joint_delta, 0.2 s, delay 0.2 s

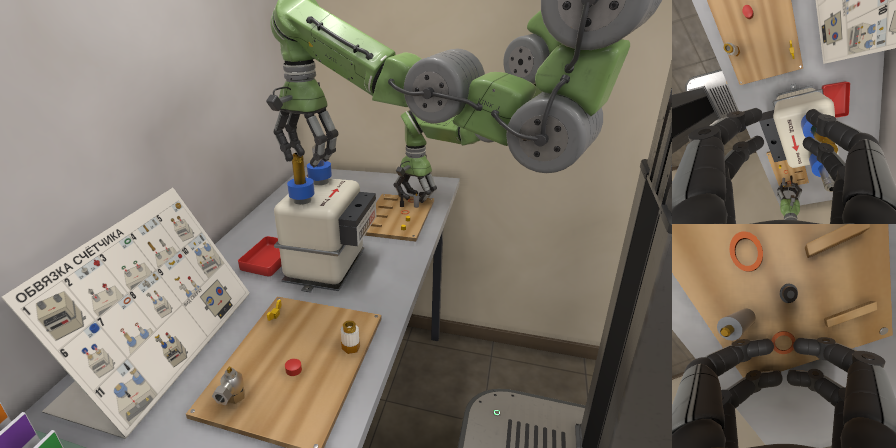R joints 37 29 -10 65 149 101 131, 456 -482 710, 0 0 -100, 94 -34 0, 19, tips 18 -17 130, 18 17 130, -18 10 127, -18 -10 127. L joints -17 11 82 22 117 150 -61, 556 54 1045, 1 1 -100, 96 -26 1, 48, tips 18 32 147, 18 -32 146, -18 -32 146, -18 31 147. Torso joints 737. Base. Camera 147 891 1370, 35 -81 -46, -93 -36 -7

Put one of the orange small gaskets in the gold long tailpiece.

R500501499497500497502485t500505497i500492496m500501500r500500500 L557270520695512482697501t500500500i500500501m500499500r500500500 B500500500
